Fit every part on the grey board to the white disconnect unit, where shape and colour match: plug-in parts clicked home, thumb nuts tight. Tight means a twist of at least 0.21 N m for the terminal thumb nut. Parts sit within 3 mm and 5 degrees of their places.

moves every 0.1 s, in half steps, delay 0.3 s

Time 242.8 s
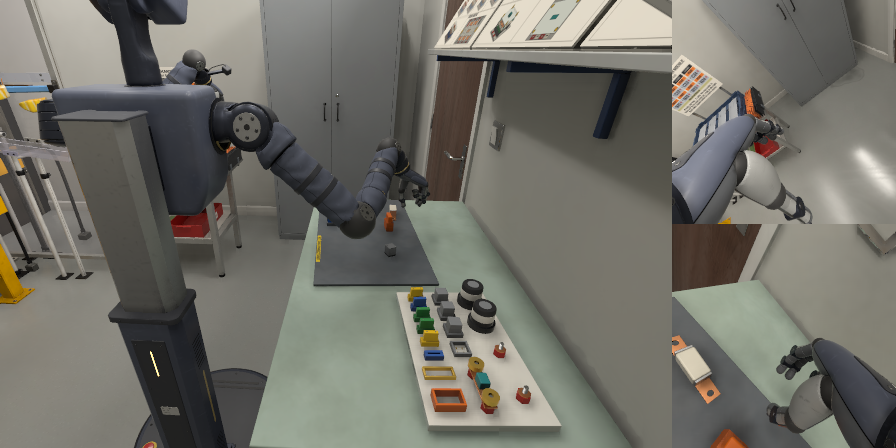C527 R565616522500600500596500529040t515519624i524575625m507574625r490540566l478539560e514594442 L386557593500600499495499400096t515512623i521394624m504394625r487393622l472396602e333561538

R485518548500516500500
R476524566500524500500
R470530577500532500500
R469532582500534500500
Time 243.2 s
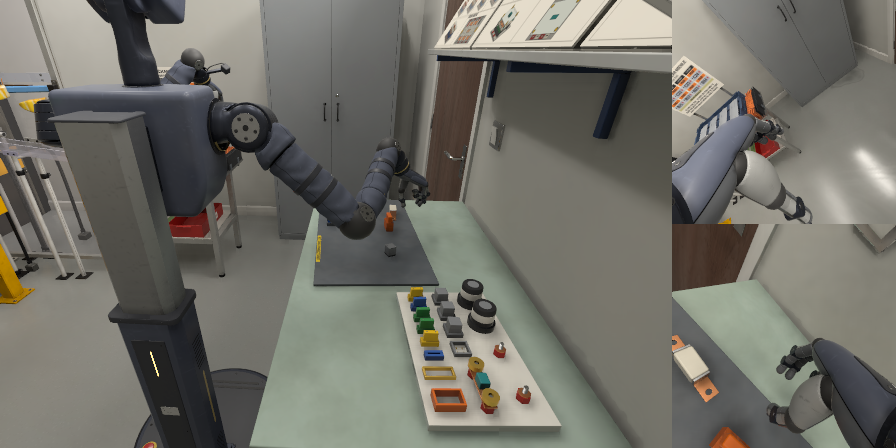C527 R564616522500600500596500526040t515519624i524575625m507574625r490540566l478539560e514594444 L386556592500600500495500400096t515512623i521394624m504394625r487393622l472396602e333561538

R471530581500532500500
R476524566500524500500
R483516546502516500500
R490508522502510500500
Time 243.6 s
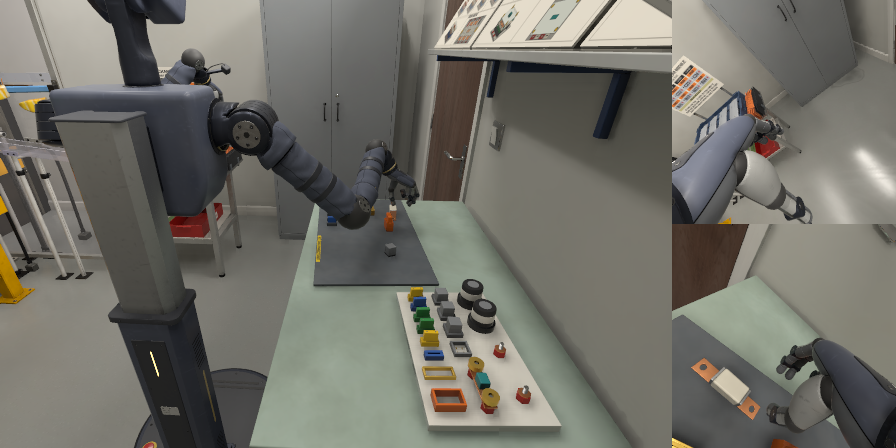C527 R558623539500600500600500505040t515519624i524575625m507574625r490540566l478539560e511596462 L386556592500600500495500400096t515512623i521394624m504394625r487393622l472396602e333561538

hold
hold
hold
R500514500
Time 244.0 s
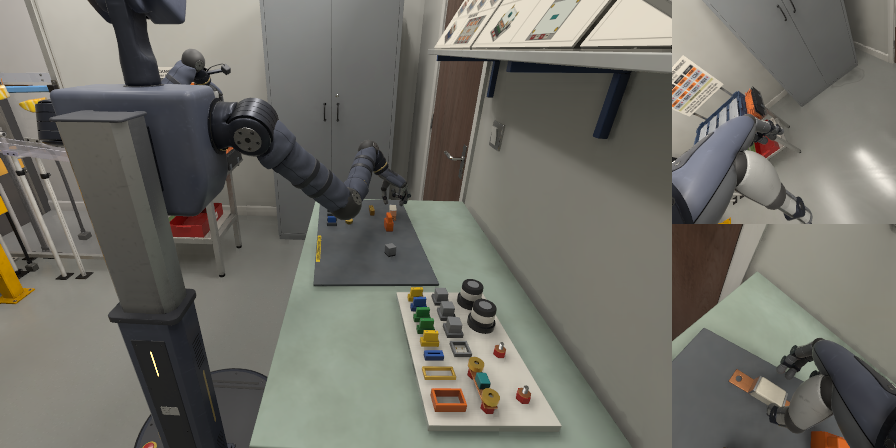C527 R555626550500600500600500490040t515519624i524575625m507574625r490540566l478539560e507597476 L386557593500600500495500400096t515512623i521394624m504394625r487393622l472396602e333561538

R500530502
R500536500
R500530500 L500500500
R500516500
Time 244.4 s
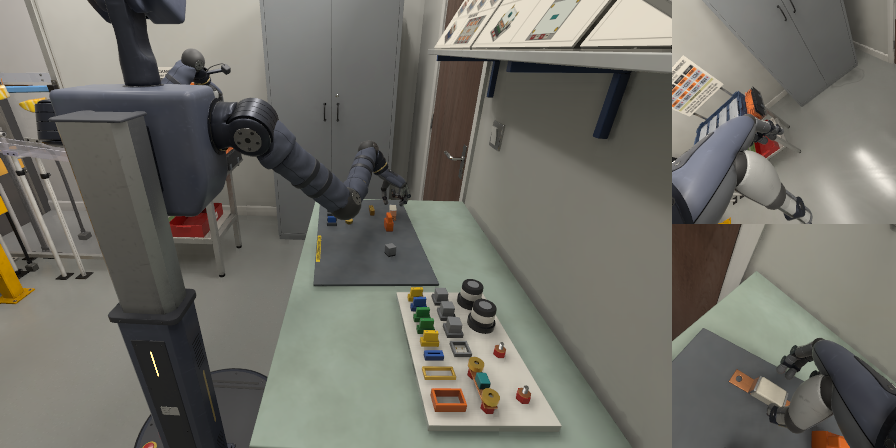C527 R555629549500600500600500490040t515519624i524575625m507574625r490540566l478539560e506598476 L386556592500600500495500400096t515512623i521394624m504394625r487393622l472396602e333561538

hold
hold
hold
hold
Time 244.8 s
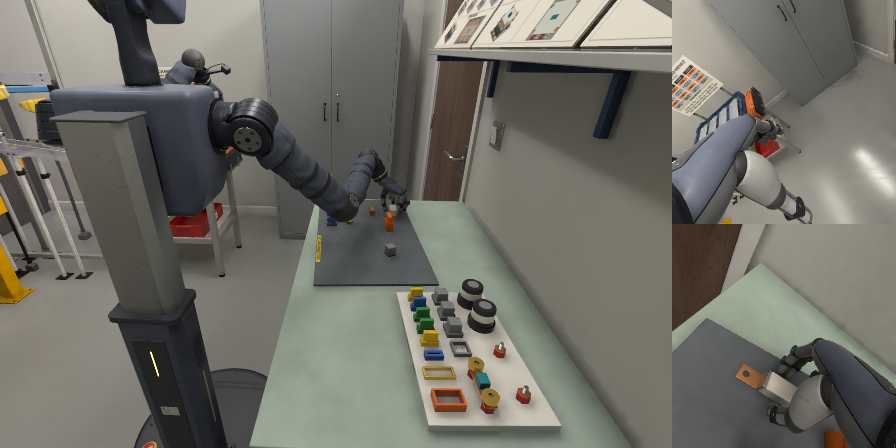C527 R555634550500600500600500490040t515519624i524575625m507574625r490540566l478539560e505599475 L386556592500600500495500400096t515512623i521394624m504394625r487393622l472396602e333561538

Rt500505500i500495500m500495500
hold
Ri500495500m500495500
Rt500504500i500495500m500495500
Ri500495500m500495500
Rt500503500i500495500m500495500
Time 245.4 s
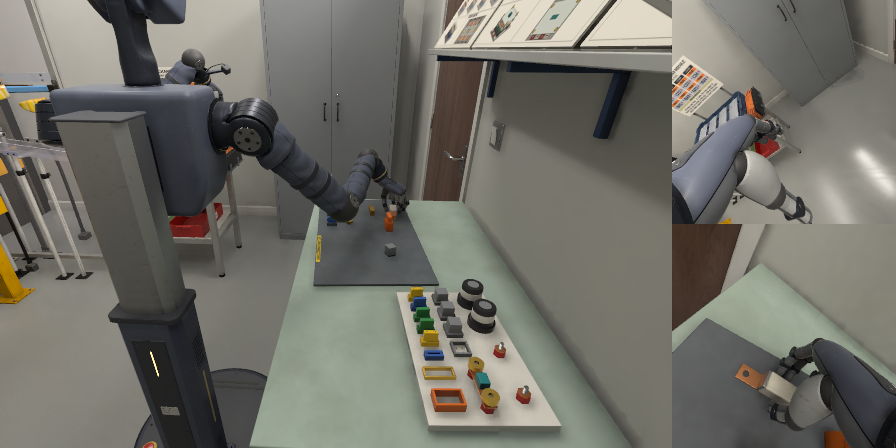C527 R555634550500600500600500490031t515524624i524570625m507570625r490540566l478539560e505599475 L386557592500600500495500400096t515512623i521394624m504394625r487393622l472396602e333561538

Rt500504500i500495500m500495500
Rt500499500i500497500m499500500
Rt500506499i499497499m499498499r500500499l501500499
Rt501513496i499495498m499495497r500500497l501500497
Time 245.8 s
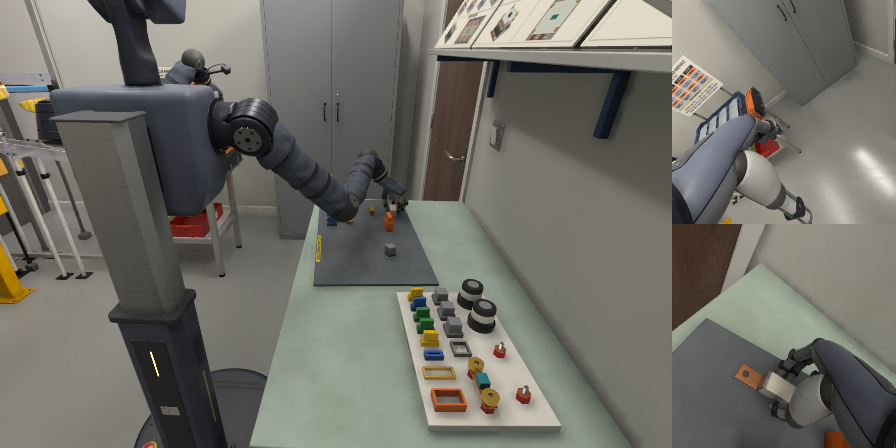C527 R555634550500600501600500490023t515526624i524565626m507565626r490540566l478539560e505599475 L386556592500600500495500400096t515512623i521394624m504394625r487393622l472396602e333561538

Rt502518495i498493498m500492497
Ri499493498r500500497
Ri499491497m500492497r500500497l500500498
Rl500500498
Rr500500497l500501498
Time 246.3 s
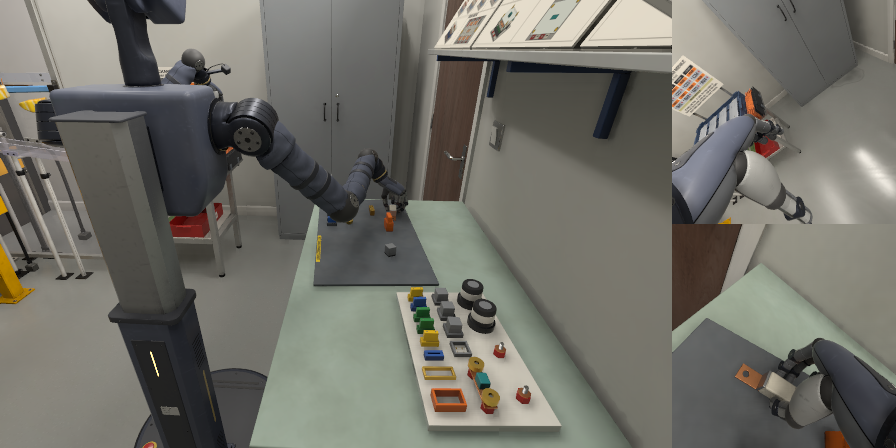C527 R555634550500600500600500490021t515528624i524564625m506564625r490540563l479539557e505599475 L386557592500600500495500400096t515512623i521394624m504394625r487393622l472396602e333561538

Rt501517496r500500497l501501498
hold
Ri498492498r500501498l500501498
hold
hold
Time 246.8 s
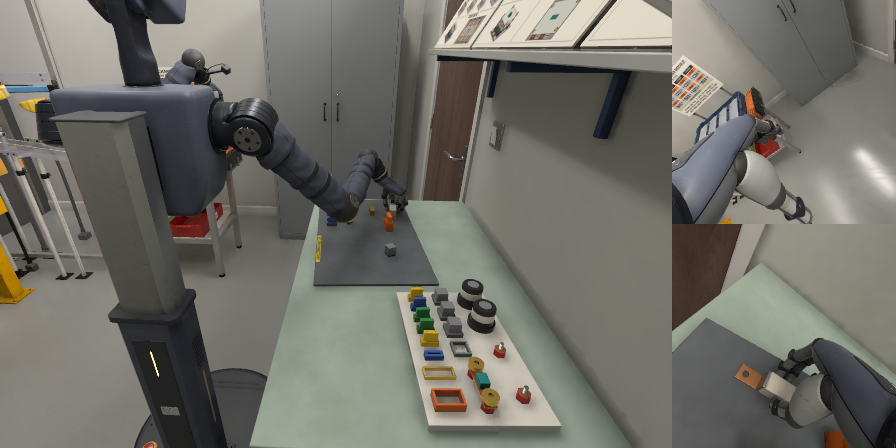C527 R555634550500600500600500490021t515528624i524563625m506564625r490540560l479540554e505599475 L386556592500600500495500400096t515512623i521394624m504394625r487393622l472396602e333561538

R500478498t501516495r499501499l500501498
R500452498
R500430500e520478506
R500422500r500501499
